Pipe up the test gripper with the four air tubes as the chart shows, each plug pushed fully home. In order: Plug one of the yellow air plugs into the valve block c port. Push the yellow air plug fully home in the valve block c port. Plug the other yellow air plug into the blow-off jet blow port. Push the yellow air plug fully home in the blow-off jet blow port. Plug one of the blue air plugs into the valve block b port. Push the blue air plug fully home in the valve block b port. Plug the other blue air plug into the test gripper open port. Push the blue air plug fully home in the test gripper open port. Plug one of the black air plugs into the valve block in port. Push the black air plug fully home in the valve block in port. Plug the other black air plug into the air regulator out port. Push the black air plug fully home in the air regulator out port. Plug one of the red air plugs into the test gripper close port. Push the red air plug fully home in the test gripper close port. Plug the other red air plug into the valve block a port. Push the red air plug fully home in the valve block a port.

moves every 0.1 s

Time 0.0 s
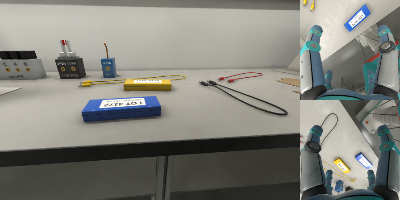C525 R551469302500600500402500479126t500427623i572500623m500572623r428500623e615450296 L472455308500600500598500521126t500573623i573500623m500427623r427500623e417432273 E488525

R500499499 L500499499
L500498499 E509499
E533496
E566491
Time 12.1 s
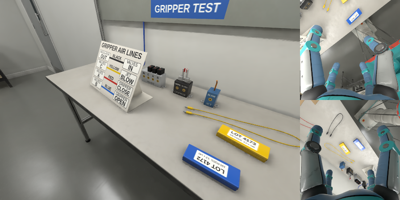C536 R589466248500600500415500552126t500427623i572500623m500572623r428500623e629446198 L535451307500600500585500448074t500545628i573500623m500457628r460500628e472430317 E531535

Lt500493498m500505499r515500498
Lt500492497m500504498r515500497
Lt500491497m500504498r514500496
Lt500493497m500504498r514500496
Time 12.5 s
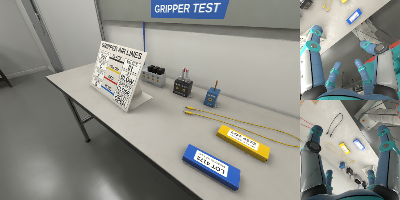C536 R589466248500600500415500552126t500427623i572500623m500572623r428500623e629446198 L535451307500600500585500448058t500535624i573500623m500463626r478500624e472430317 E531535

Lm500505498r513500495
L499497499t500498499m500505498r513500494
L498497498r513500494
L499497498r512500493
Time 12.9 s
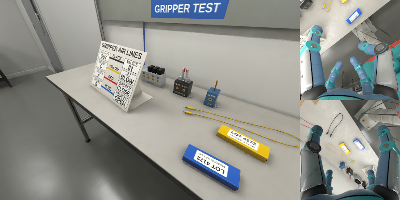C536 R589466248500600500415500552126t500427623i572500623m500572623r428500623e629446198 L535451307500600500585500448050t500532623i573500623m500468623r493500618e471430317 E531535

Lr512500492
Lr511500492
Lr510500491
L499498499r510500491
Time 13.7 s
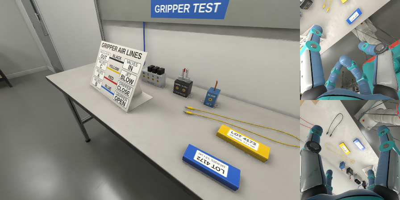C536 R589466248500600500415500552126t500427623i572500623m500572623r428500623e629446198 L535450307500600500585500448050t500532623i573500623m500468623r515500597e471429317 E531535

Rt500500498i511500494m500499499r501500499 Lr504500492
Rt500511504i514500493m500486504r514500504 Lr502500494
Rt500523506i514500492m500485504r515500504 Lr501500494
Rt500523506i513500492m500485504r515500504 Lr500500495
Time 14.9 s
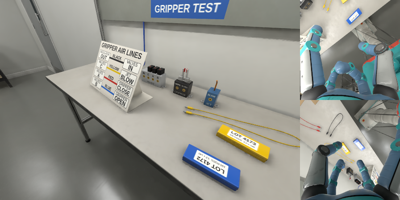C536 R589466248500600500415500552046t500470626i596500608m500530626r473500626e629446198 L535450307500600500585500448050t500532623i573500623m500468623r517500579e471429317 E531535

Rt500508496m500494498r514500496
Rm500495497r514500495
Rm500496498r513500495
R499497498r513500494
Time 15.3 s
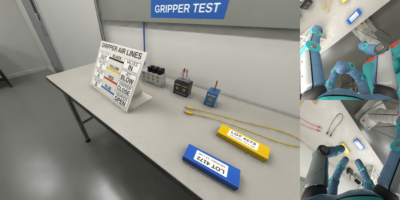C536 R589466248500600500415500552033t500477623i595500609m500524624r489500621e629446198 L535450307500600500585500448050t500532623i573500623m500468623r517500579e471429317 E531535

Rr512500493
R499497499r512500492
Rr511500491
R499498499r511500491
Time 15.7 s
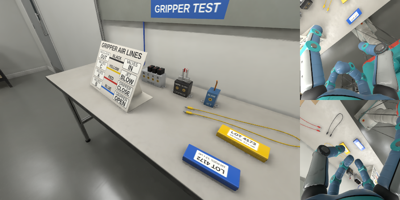C536 R589465248500600500415500552033t500477623i595500609m500524624r503500612e629446198 L535450307500600500585500448050t500532623i573500623m500468623r517500579e471429317 E531535

Rr510500490
Rr509500490 E491500
Rr509500490 E471500
Rr508500489 E442500
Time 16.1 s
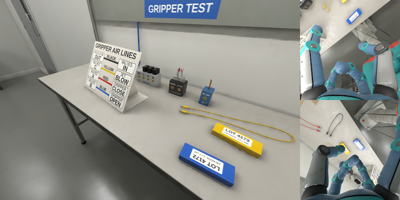C536 R587465253500600500412500547033t500477623i595500609m500524624r514500600e630446207 L530450309500600500588500453050t500532623i573500623m500468623r517500579e466429315 E528535

Rr506500490 E410500
E382500
Rr502500494 E360500
Rr501500495 E346500
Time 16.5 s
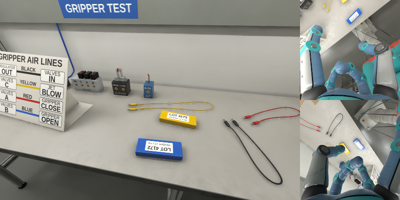C536 R564465293500600500400500497033t500477623i595500609m500524624r518500591e624446273 L487450313500600500600500503050t500532623i573500623m500468623r517500579e428429286 E498535

Rr500500495 E340500
Rr500500495 E343500
Rr500500495 E354500
Rr500500495 E374500
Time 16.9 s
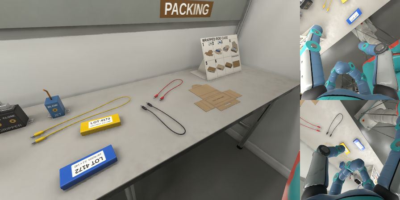C536 R510465318500600500423500436033t500477623i595500609m500524624r518500585e570446340 L437450286500600500577500564050t500532623i573500623m500468623r517500579e408429229 E460535

Rr499500495 E401500
E433500
Rr499500496
hold
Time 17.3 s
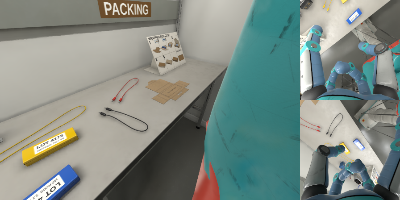C536 R484465317500600500445500417033t500477623i595500609m500524624r517500580e535446355 L423450266500600500555500583050t500532623i573500623m500468623r517500579e411429202 E443535

hold
hold
hold
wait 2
B500500503
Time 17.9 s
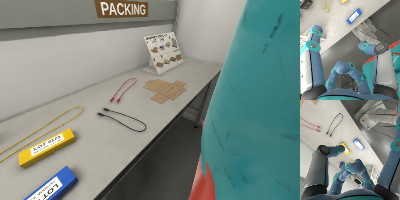C536 R483465317500600500446500416033t500477623i595500609m500524624r517500579e534446356 L423450265500600500554500584050t500532623i573500623m500468623r517500579e412429201 E443535

B500500511
B500500526
L501498498 B500501541
R500498498 B500502552
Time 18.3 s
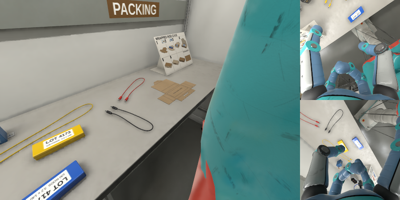C536 R483465317500600500446500416033t500477623i595500609m500524624r517500579e536446355 L423450265500600500554500584050t500532623i573500623m500468623r517500579e411429203 E443535

L499499499 B500503561
R498499500 B500505568
L500499499 B500507572
B500509573
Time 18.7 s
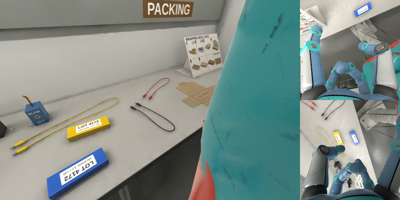C536 R483465317500600500446500416033t500477623i595500609m500524624r517500579e537446355 L423450265500600500554500584050t500532623i573500623m500468623r517500579e411430204 E443535

B500512570
B501514566
B502516560
B502518550
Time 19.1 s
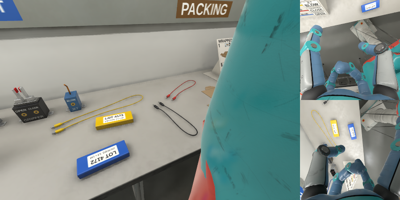C536 R483465317500600500446500416033t500477623i595500609m500524624r517500579e536446355 L423450265500600500554500584050t500532623i573500623m500468623r517500579e411430203 E443535

L499499500 B502520536
B503522523
L502498500 B502523508
R502498500 B502524502
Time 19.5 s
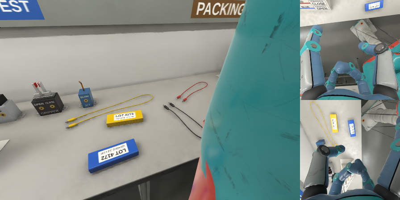C536 R483465317501600500446500416033t500477623i595500609m500524624r517500579e534446356 L423451265500600500554500584050t500532623i573500623m500468623r517500579e412429201 E443535

R504498499 B504524511
B506524521
B507525526
B508526533
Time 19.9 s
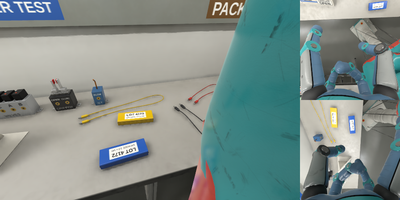C536 R483465317500600500446500416033t500477623i595500609m500524624r517500579e537446355 L423451265500600500554500584050t500532623i573500623m500468623r517500579e411430203 E443535

R499499500 B510527540
B512529540
B513531543
B514533550
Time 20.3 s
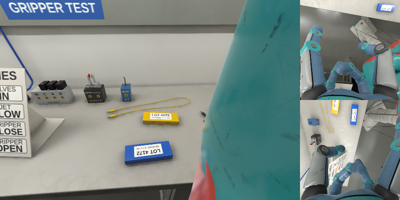C536 R483465317500600500446500416033t500477623i595500609m500524624r517500579e537446355 L423450265500600500554500584050t500532623i573500623m500468623r517500579e411430203 E443535

L499499499 B514534554
B515537557
B515539558
B515541558
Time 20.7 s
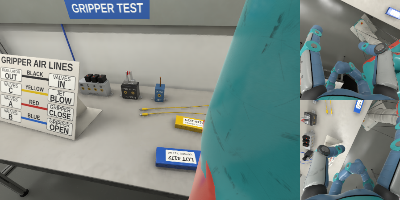C536 R483465317500600500446500416033t500477623i595500609m500524624r517500579e538446354 L423451264500600500554500584050t500532623i573500623m500468623r517500579e411430203 E443535

B514544557
R500498499 B513546555
B512549550
B512551545
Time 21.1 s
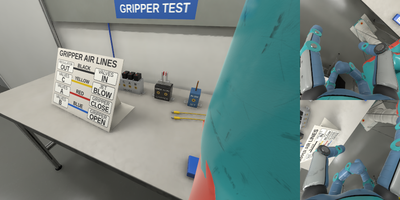C536 R483465317500600500446500416033t500477623i595500609m500524624r517500579e537446355 L423450264500600500554500584050t500532623i573500623m500468623r517500579e411430203 E443535

B510553539
B508555533
R502499499 B507557523
B505559514
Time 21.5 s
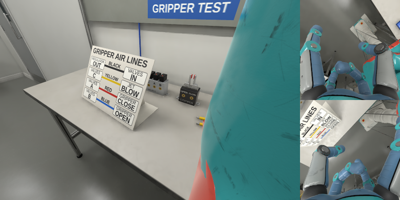C536 R483465317501600500446500416033t500477623i595500609m500524624r517500579e535446355 L423451264500600500554500584050t500532623i573500623m500468623r517500579e412430202 E443535

B502561505
R502498499 B500562495
hold
L505497499
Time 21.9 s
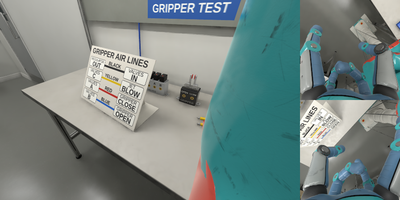C536 R483465317501600500446501416033t500477623i595500609m500524624r517500579e532446356 L423451265500600500554500584050t500532623i573500623m500468623r517500579e412429200 E443535

hold
L499499498
hold
hold
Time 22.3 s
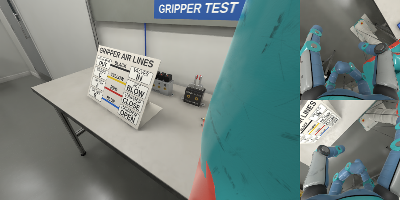C535 R483465317501600500446501416033t500477623i595500609m500524624r517500579e535446356 L422451264500600500554500584050t500532623i573500623m500468623r517500579e412430202 E443535

hold
hold
hold
hold
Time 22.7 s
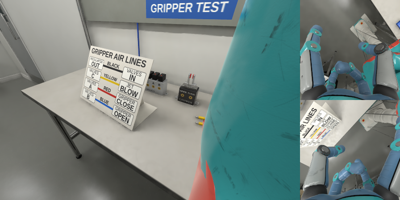C536 R483465317500600500446500416033t500477623i595500609m500524624r517500579e533446356 L423450264500600500554500584050t500532623i573500623m500468623r517500579e410430202 E443535

Rt500489500i500500501m500506499r499500506 L497500498 B500500500
R498499501t500481502r496500510 L497501502
R505499502500501500500t500478502i499500501r495500511 L503498504500501500500
Rt500477500r495500510
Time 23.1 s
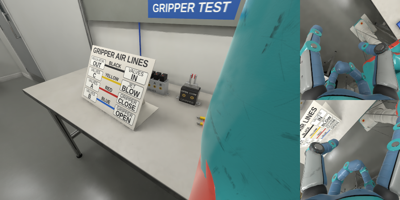C536 R484465317501600500445500417058t500457625i595500609m500529623r514500588e534446355 L423450265500600500555500583050t500532623i573500623m500468623r517500579e412429201 E443535

R503498498t500477498r494500510
Rt500477496r493500510
Rt500478495r493500510
Rt500483495r492500510
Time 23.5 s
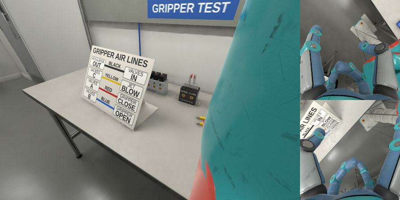C536 R483465317501600500445501417086t500429621i595500609m500530623r507500600e534446356 L423451265500600500555500583050t500532623i573500623m500468623r517500579e412429201 E443535

Rt500487496r491500509
Rt500490496r491500509 L503498497
R500498498t500492497r490500509 L501499497500499500500
R499499500500499500500t500492497r489500508
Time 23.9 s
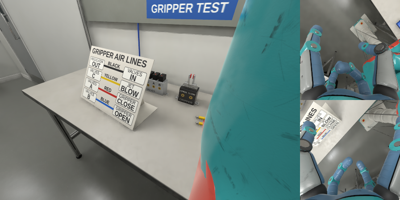C536 R483465317500600500445501417099t500417616i595500609m500530623r496500611e534446356 L423451265500600500555500584050t500532623i573500623m500468623r517500579e411430202 E443535

R499499500t500493497r489500507 L499499500
R501499501t500493496r488500507
R506501508500501501500t500492495r488500506e515497501
R511504518500503501500t500493495r487500506e530495502
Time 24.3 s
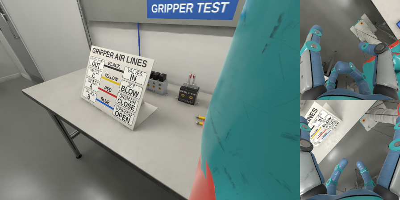C536 R484466320500600500444500417109t500407611i595500609m500530623r483500619e536445356 L423451265500600500554500584050t500532623i573500623m500468623r517500579e412430201 E443535

R516508527500504501500t500494495r487500505e538497502
R518510533500505501500t500497497r489500504
R518511534500505500500
R518512533501505500500
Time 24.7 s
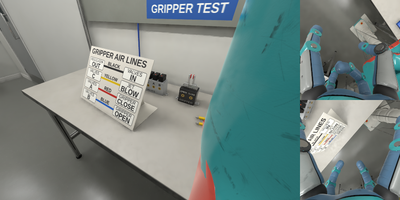C536 R492472334499600500439500421113t500403607i595500609m500530623r471500623e552447357 L423451265500600500554500584050t500532623i573500623m500468623r517500579e411430201 E443535

R518512531501505501500t500501500r499500500
R518513528501505501500
R519514526500505501500t500502501
R518516525500505501500
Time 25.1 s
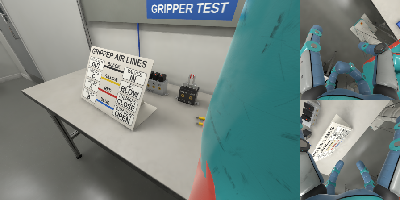C536 R499478346498600500433499426112t500404608i595500609m500530623r470500623e567448354 L423451265500600500554500584050t500532623i573500623m500468623r517500579e411430201 E443535

R517516524501505501500
R517516523501505501500
R517516521500505501500
R516517517500505501500
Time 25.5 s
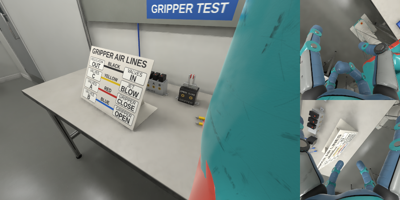C536 R506486356496600501428498431111t500405608i595500609m500530623r470500623e578446349 L423451265500600500554500584050t500532623i573500623m500468623r517500579e411430201 E443535

R515518515501505501500
R516519513501506501500
R518519511500506501500
R522520510500505501500
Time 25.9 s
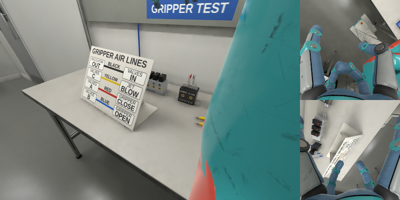C536 R513496362495600502422497437111t500405608i595500609m500530623r470500623e586443344 L423451265500600500554500584050t500532623i573500623m500468623r517500579e411430201 E443535

R526521508500505501500e518491483
R528522505500506501500
R529523504501506501500
R531524503501505500500
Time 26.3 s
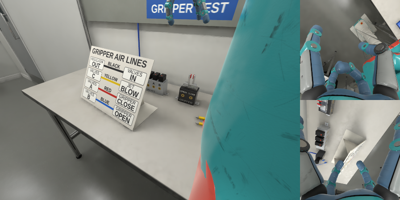C536 R525506364494600503417497444111t500405608i595500609m500530623r470500623e593438336 L423451265500600500554500584050t500532623i573500623m500468623r517500579e411430201 E443535

R532525501500505501500
R531526500500506501500
R530526499500506501500
R529525497500505501500
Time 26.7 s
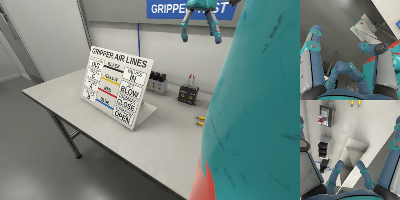C536 R539518364493600503413495451111t500405608i595500609m500530623r470500623e598434329 L423451265500600500554500584050t500532623i573500623m500468623r517500579e411430201 E443535

R527525496500505500500
R524525494500506500500
R522526493501506501500
R519527493501505501500
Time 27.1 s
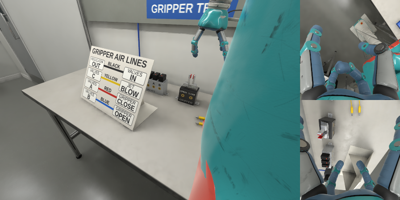C536 R549530362492600504409495459111t500405608i595500609m500530623r470500623e599432326 L423451265500600500555500584050t500532623i573500623m500468623r517500579e411430201 E443535

R518528492500504501500
R517528492500504501500
R515527491500504500500
R513529490500504500500
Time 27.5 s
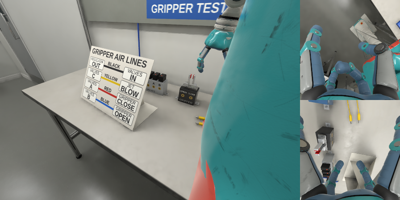C536 R555543358492600505407494464111t500405608i595500609m500530623r470500623e597433329 L423451265500600500554500584050t500532623i573500623m500468623r517500579e411430201 E443535

R513530490500505501500
R514531490501505501500
R514531489501504500500
R513531488500504500500
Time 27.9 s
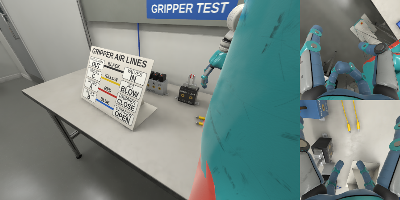C536 R561558354491599506405493470111t500405608i595500609m500530623r470500623e594438335 L423451265500600500554500584050t500532623i573500623m500468623r517500579e411430201 E443535

R510531486500504501500
R509531485500504501500
R506524488500503501500
R504516492500502500500
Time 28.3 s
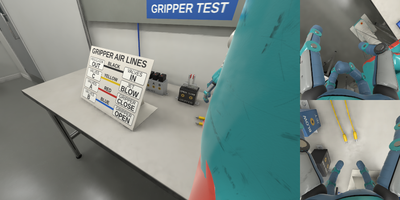C536 R564570348490599506403491475111t500405608i595500609m500530623r470500623e592447341 L423451265500600500554500584050t500532623i573500623m500468623r517500579e411430201 E443535

R502508496
R501501498501501500500
hold
R500498500500500500500
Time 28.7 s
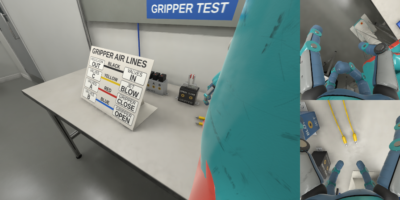C536 R565572347490599506403492476111t500405608i595500609m500530623r470500623e591449343 L423451265500600500554500584050t500532623i573500623m500468623r517500579e411430201 E443535

hold
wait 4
R500499500
hold
hold
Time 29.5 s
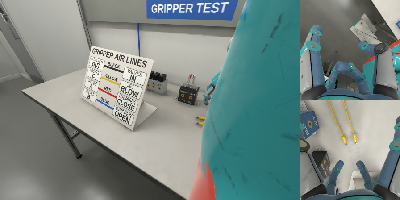C536 R564572348490599506403492476111t500405608i595500609m500530623r470500623e591449343 L423451265500600500554500584050t500532623i573500623m500468623r517500579e411430201 E443535

hold
R501508498500497500500
R501518496501493501500
R502523496501492501500
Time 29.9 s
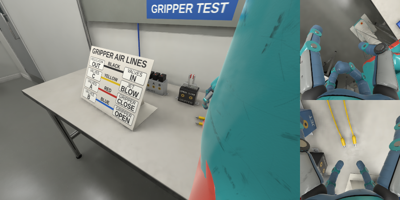C536 R564577347489599506405491470111t500405608i595500609m500530623r470500623e590453345 L423451265500600500554500584050t500532623i573500623m500468623r517500579e411430201 E443535

R502523496500492501500
R501522496500491501500
R501521496501491501500
R501521496501492501500
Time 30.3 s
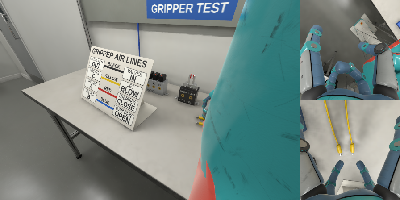C536 R565588345487599505410490458111t500405608i595500609m500530623r470500623e587463349 L423451265500600500554500584050t500532623i573500623m500468623r517500579e411430201 E443535

R501521496500493501500
R500512497500495500500
R500503498
hold
